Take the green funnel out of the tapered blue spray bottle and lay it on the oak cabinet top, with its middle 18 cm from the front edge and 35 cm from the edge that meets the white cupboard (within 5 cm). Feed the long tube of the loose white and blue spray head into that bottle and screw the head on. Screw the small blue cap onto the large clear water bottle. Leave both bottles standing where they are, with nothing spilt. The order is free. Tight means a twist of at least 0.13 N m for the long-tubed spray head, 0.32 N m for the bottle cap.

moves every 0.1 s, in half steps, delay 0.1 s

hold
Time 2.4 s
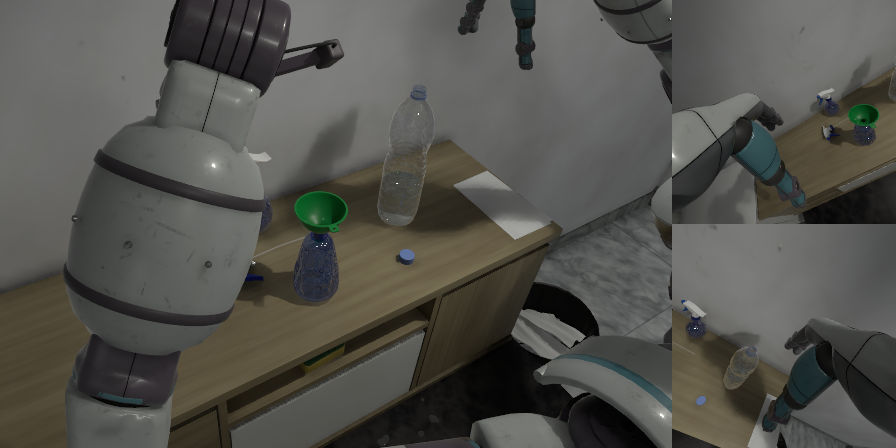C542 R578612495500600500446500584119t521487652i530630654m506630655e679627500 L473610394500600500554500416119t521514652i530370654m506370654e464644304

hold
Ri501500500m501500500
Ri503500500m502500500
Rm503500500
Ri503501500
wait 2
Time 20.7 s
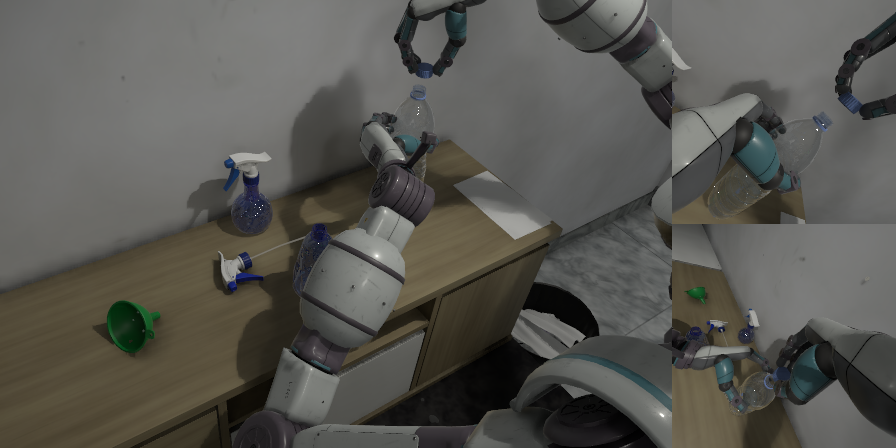C542 R552628504500600500404500529023t522536653i534579654m508579653e674633501 L550665503559526577580500440078t522492653i530394655m506395654e497719362

R497514497
R496524498
R496526498
R497520500
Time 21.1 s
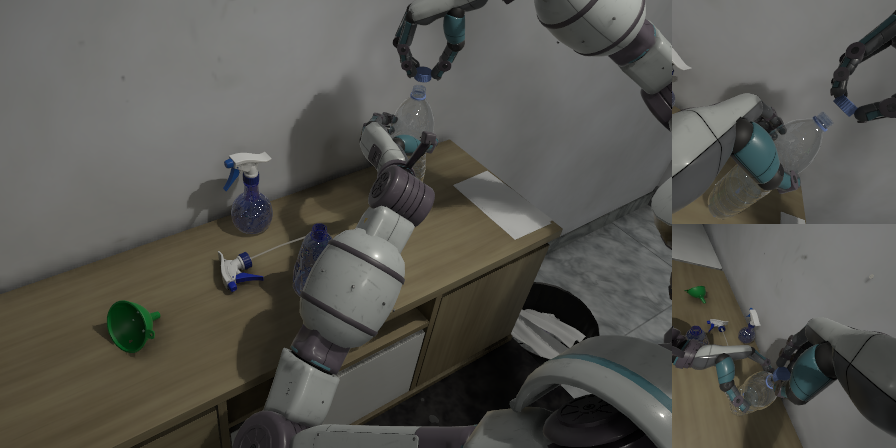C542 R552631503500600500404500529023t522536653i534579654m508579653e675634501 L550665503559526577580500440075t522492653i530396654m506397654e497719361

R499510499
hold
hold
hold
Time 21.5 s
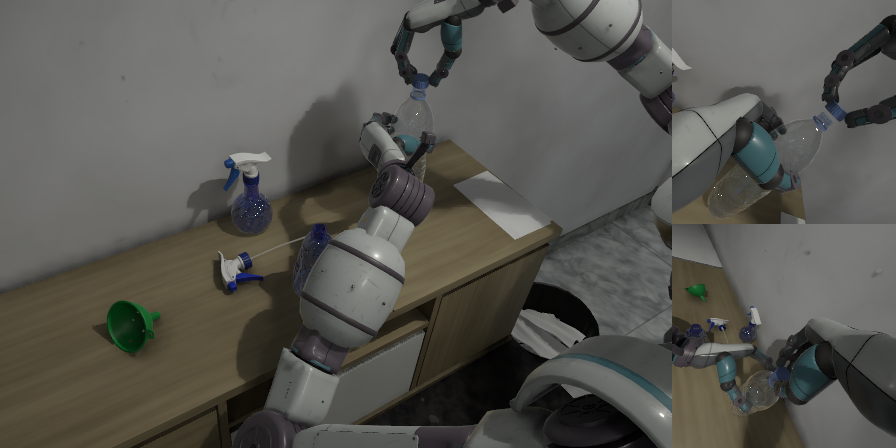C542 R551634503500600500404500529023t522536653i534579654m508579653e675636502 L550665503559526577580500440075t522492653i530396654m506397654e497719362

R501506501
R500510503
R500510503
R500506503
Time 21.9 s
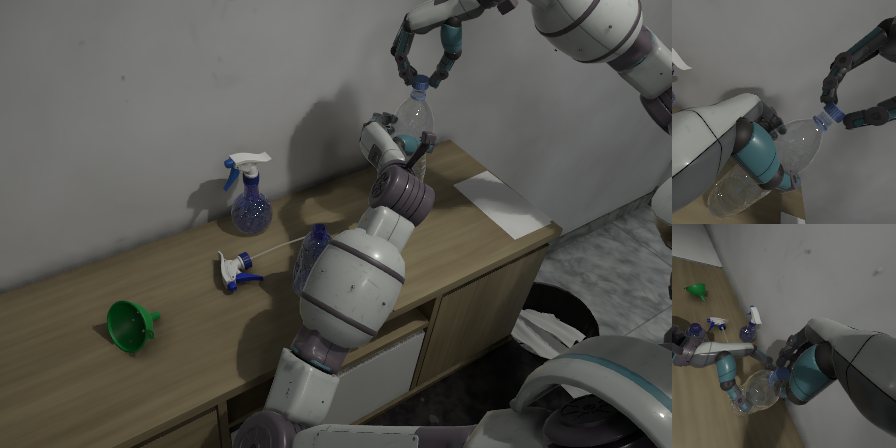C542 R552635503500600500404500529023t522536653i534579654m508579653e675636502 L550665503558526577580500440075t522492653i530396654m506397654e497719361

R501504501
R503502500
R504502499
R503502497
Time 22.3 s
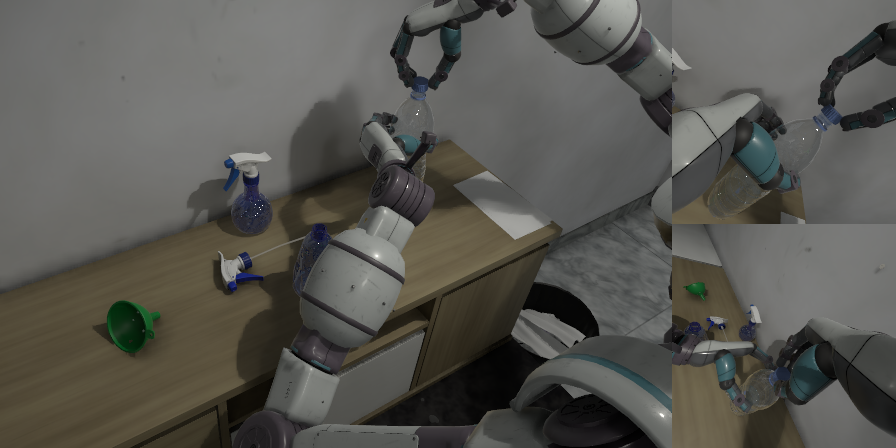C542 R552636504500600500404500529023t522536653i534579654m508579653e676637502 L550665503559526577580500440075t522492653i530396654m506397654e497719362

R500502494
hold
R497502497
R494502500
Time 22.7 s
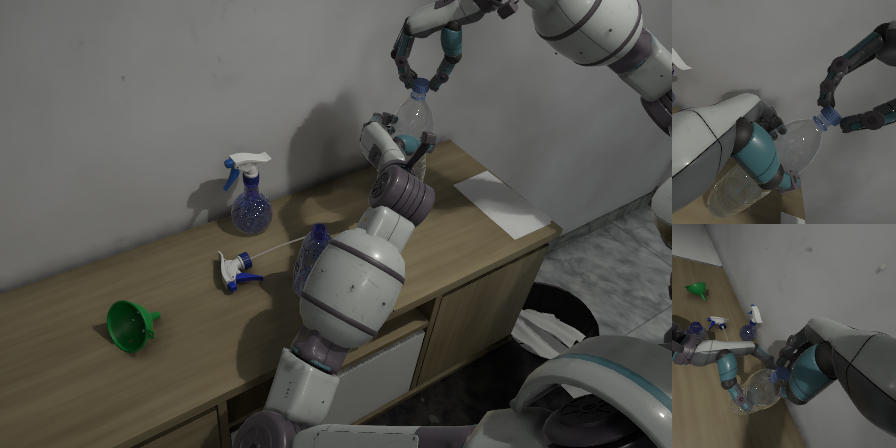C542 R552636503500600500404500529023t522536653i534579654m508579653e676637502 L550665503559526577580500440075t522492653i530396654m506397654e497719361

hold
R496500501
R498500504
R501502504
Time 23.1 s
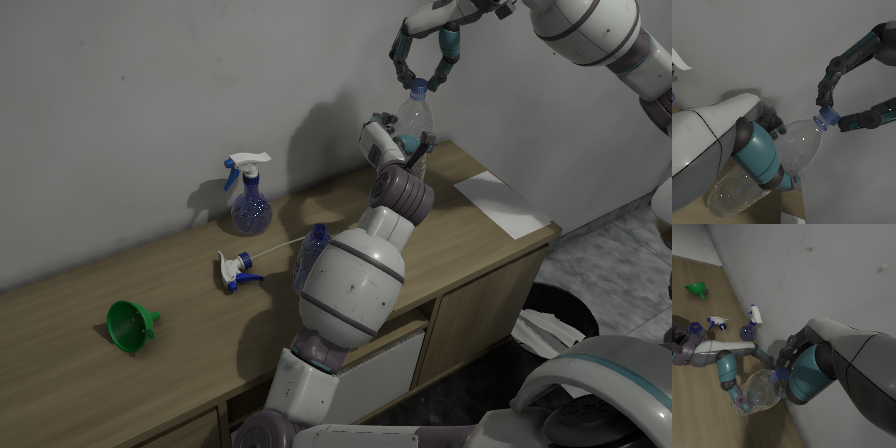C542 R551636503500600500404500529023t522536653i534579654m508579653e675637502 L549665503558526577580500440075t522492653i530396654m506397654e497719361

R503504503
R504502502
R501502499
R500504497
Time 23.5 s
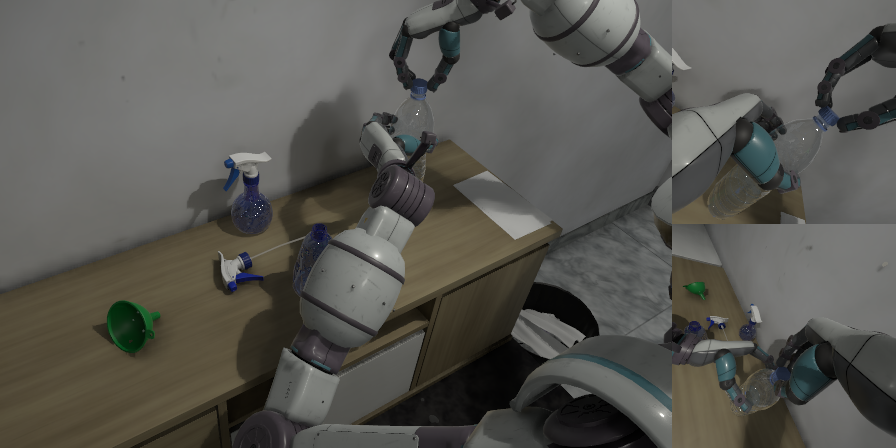C542 R551637504500600500404500529023t522536653i534579654m508579653e676637502 L550665503559526577580500440075t522492653i530396654m506397654e497719362

R500506497
R500506500
R500504500
Lt501466496
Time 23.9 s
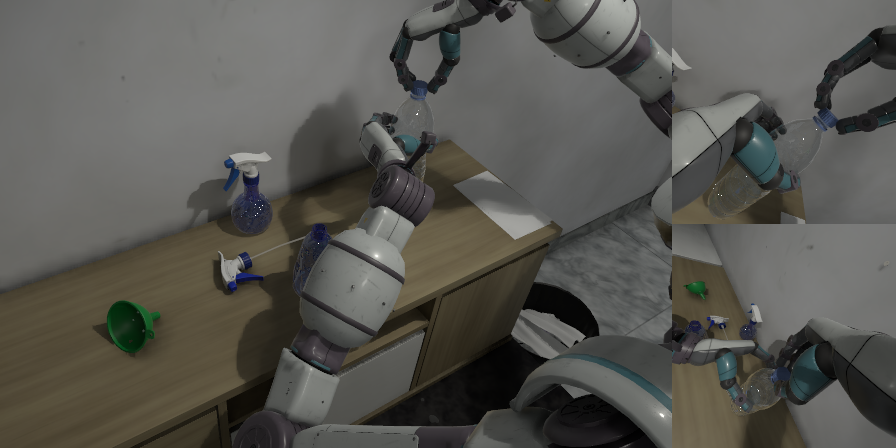C542 R552637503500600500404500529023t522536653i534579653m508579653e676638502 L550665503559526577580500440075t522492653i530396654m506397654e497719361

hold
hold
R500504500499516499500t502518495i499492498m500493498
R500504500499536499500t503528491i498487496m500488496
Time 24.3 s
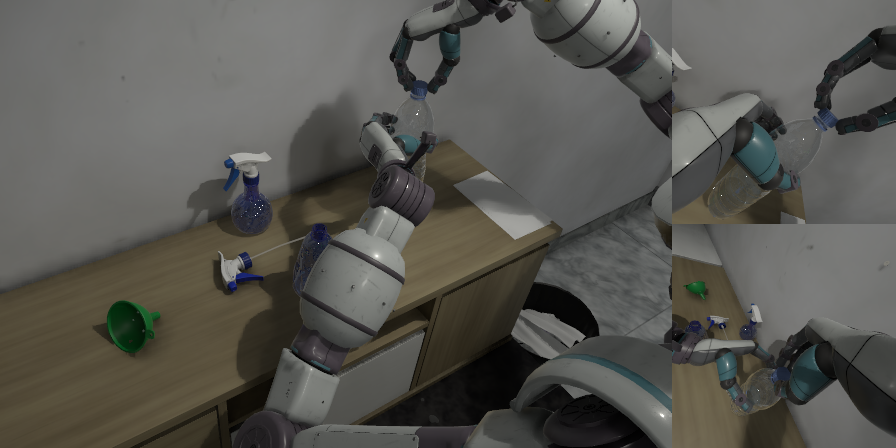C542 R552637503500600500404500529023t522536653i534579653m508579653e676638502 L550665503559526577580500440075t522492653i530396654m506397654e497719361

R499504499500560500500t504530490i498486496m500487496
R499504499500576500500m500487495
R499504499501584499500t504528490
R497504500501584499500t504526491i497487496m499488495e458450496 Le500502500
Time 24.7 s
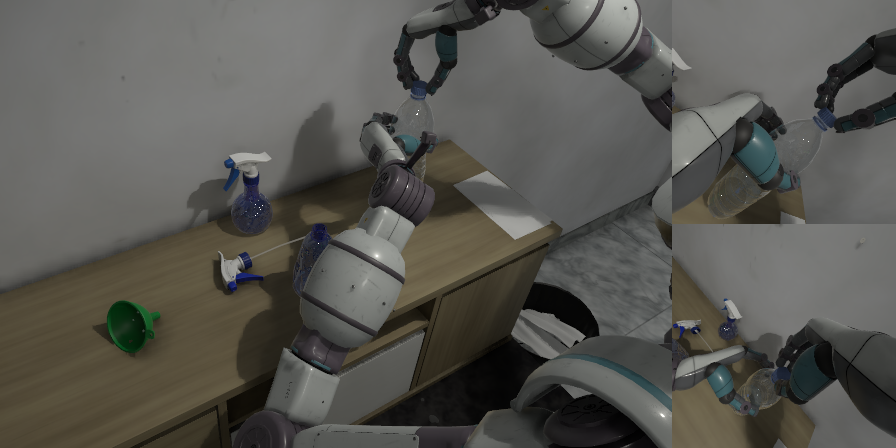C542 R552637503499600499422500563021t521537653i535578654m509579654e674634501 L550665503559526577580500440075t522492653i530396654m506397654e497719362

R496504498501584499500t503524492i497489496m499489496e461418487
R497504497501586499500t503522493i497489497m500490497e464380476
R499504499501586499500t503521494i498490497m500491497e462362465
R499504499500586497500t503520494e451366456
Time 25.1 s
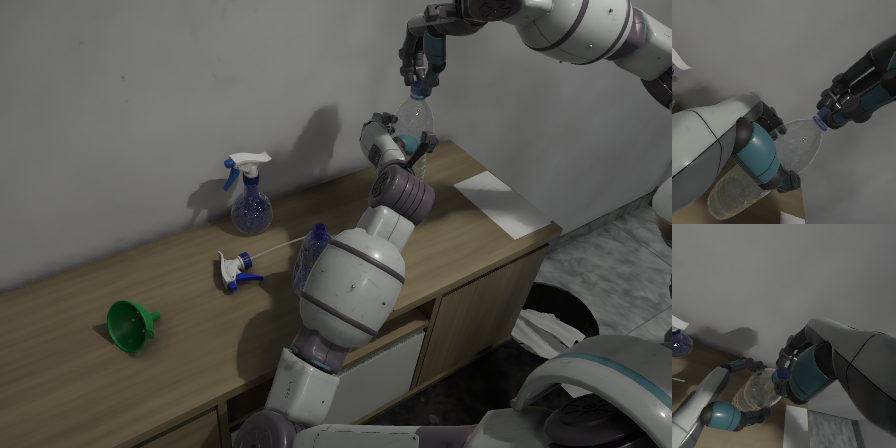C542 R551637503499600499472500596021t521537653i534578654m508579653e667617499 L550665503559526577580499439075t522492653i530396654m505397654e497719361

R499504501500586497500m500491497e438382451
R499504501500586497500t503519494i498490497e433392445
R499504501500586497500m500492497e429408444
R499504501500586497500t503518495e425432449
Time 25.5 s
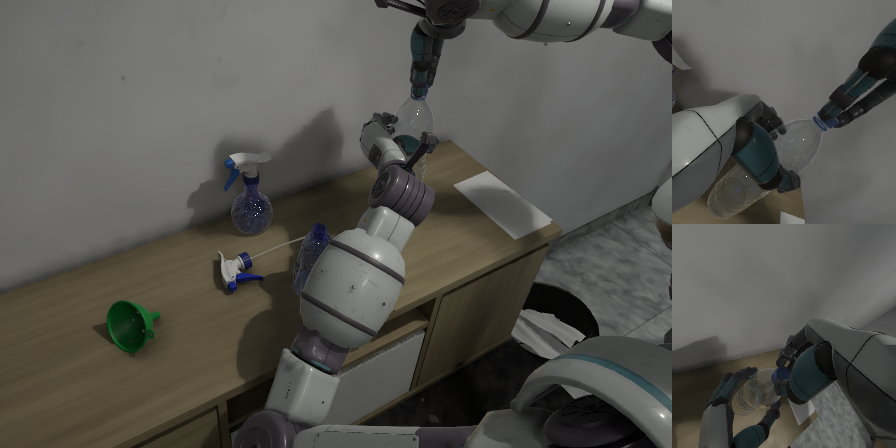C542 R551637503499600500539501592022t521537653i534579654m508579654e653588486 L550665503559526577580499439075t521492653i530396654m505397654e497719362

R499504501500586497500t503519494e424438445
R499504501500582497500t503520494m500491497e427436439
R500502500501568499500e440446444 L500500500
R500502500501550499500t503521494i498489497e456464459
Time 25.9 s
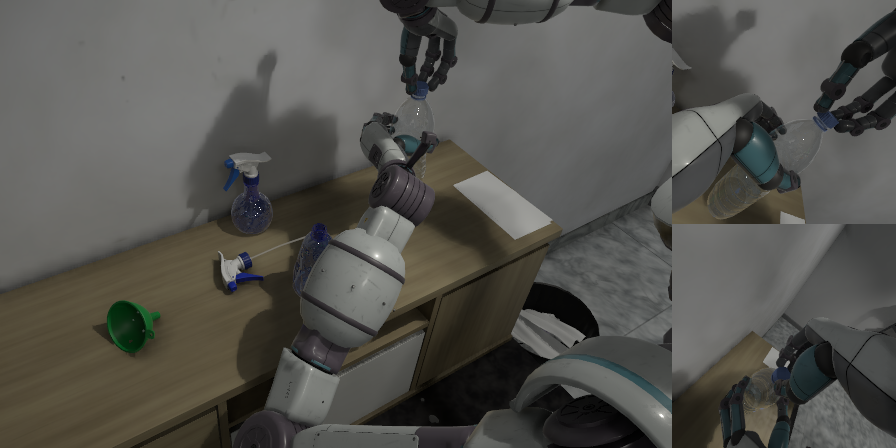C542 R551638504499600500580501560022t522537653i534579654m508579653e642579478 L550665503559526577580499439075t522492653i530396654m505397654e497719362

R500502503500528500500
R500502503
Rt503520494
hold
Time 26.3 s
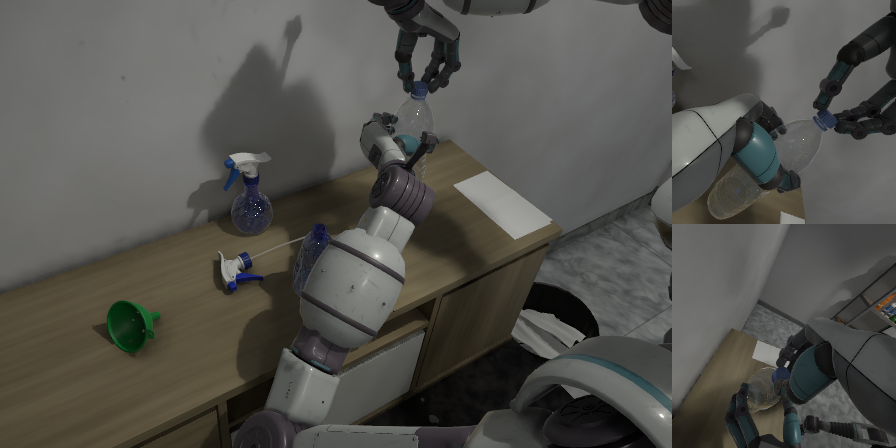C542 R551638504499600501592500539022t522537653i534579654m508579654e636574473 L550665503559526577580499439075t522492653i530396654m505397654e497719362

Rt502515496i499492498m500494498 Li499522498m501512499
R499502501500502500500t501505499i500497499m500498499e496496496
R500502500500504500500t500499500i500501500m500501500e493496495
R499502499500504500500e495496494
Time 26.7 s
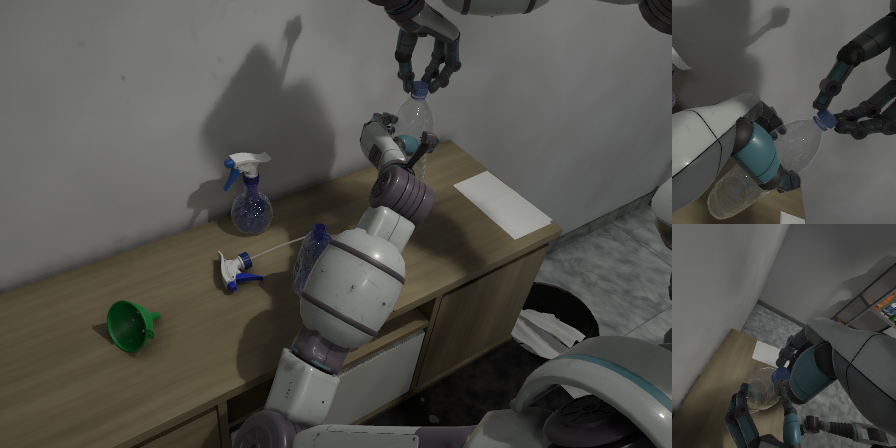C542 R551637504500600501592500539022t522536653i534579654m508579654e636574472 L550665503559526577580500440075t522492653i530396655m506397655e497719362

R499502499500496500500i499501500m500501500e500496497
R499502499500458500500t500499500i500501500m500501500e530488503
R501502499499416501500t500497500i500503500m500503500
R503502497499392501500t500492500i500507500m500508500e594488519
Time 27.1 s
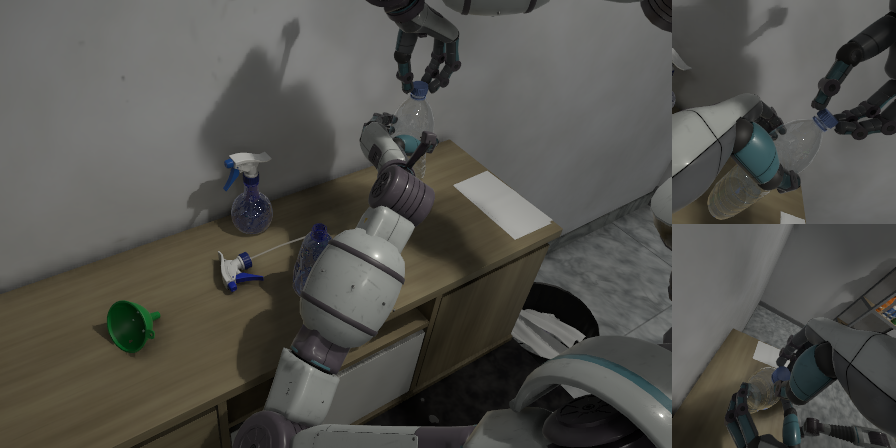C542 R550638504500600501588500547026t522535653i534581654m508581654e637572472 L550665503559526577580499439075t522492653i530396655m506397655e497719362

R504500499500388500500t500491500i499509500m501510500e609520541
R501500499501388501500t500494500i500506500m501506500e616564567
R500502500500388503500t500498500e619600581
R503500503500386503500
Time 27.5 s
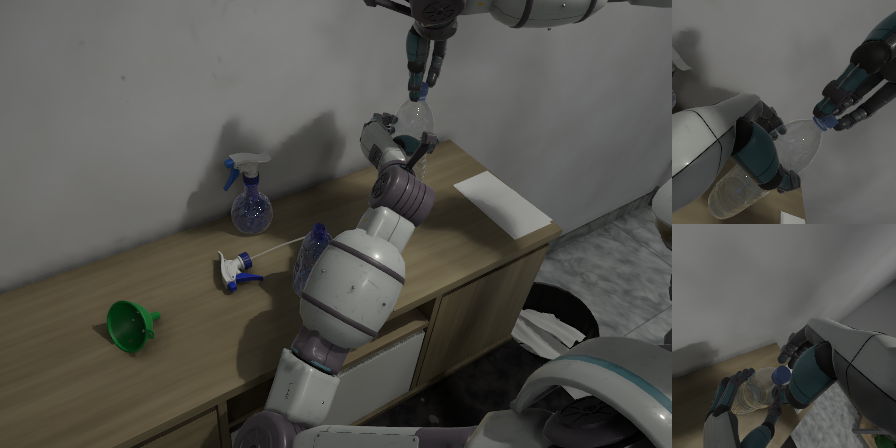C542 R550638503501600500529500596043t521526653i534589654m509590654e657577480 L550665502559526577580500440075t521492653i530396655m506397655e497720362

R504498502500388503500
R504496499498392504500
R501500499497396503500
R501502504497400503500
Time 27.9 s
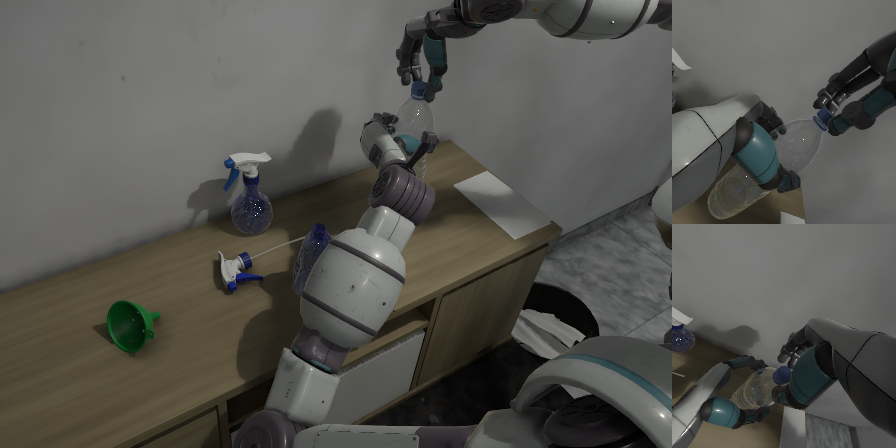C542 R551638502501600500444501583043t521526653i534589654m509590654e682597492 L550665502558526577580500440075t521492653i530396655m506397655e497719362

R501502504498406504500e543564520
R503498503498422504500t500503500i500498500m500498500
R501496501498454504500t500506500i500495500m500495500
Rt500510500i500492500m500492500
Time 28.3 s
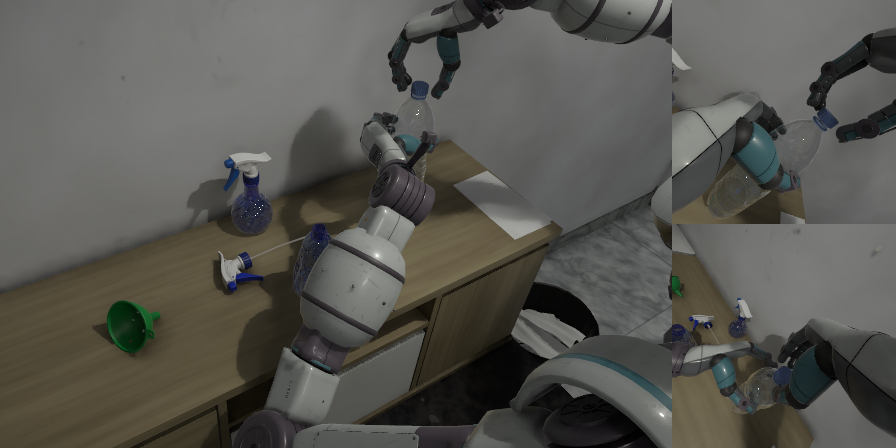C542 R552638503501600501408501540042t521527653i534589654m509590654e688605494 L550665503559526577580500440075t522492653i530396655m506397655e497719362

R499500501499496501500t500509500i500490500m500490500
R499500499499496501500t500505499i499498500m500498500
R500500500500496500500t501514496i499495499m500495498
R500500500500496500500t503526491i498491496m499490495
